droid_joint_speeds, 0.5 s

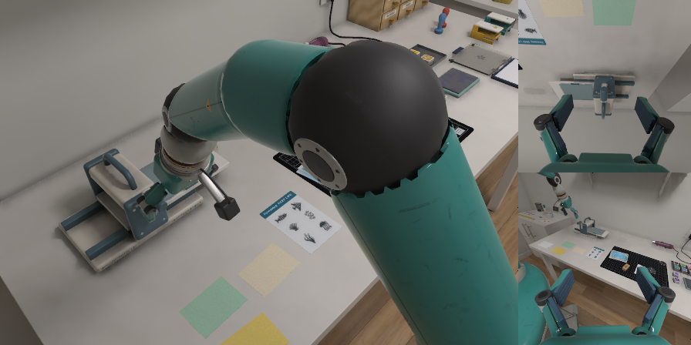R joints 17 0 135 69 61 37, 393 -115 348, 35 90 -27, 94 -33 13, 96. L joints 43 6 107 -26 31 17, 379 569 221, 28 27 -92, -70 71 0, 96. Torso joints 530. Camera -108 414 743, 72 3 -69, 2 -100 -2

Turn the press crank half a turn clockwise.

[0.00, 0.00, 0.00, 0.00, 0.00, 0.00, 0.00, -0.01, -0.07, 0.07, -0.01, 0.01, 0.02, 0.00, 0.000]
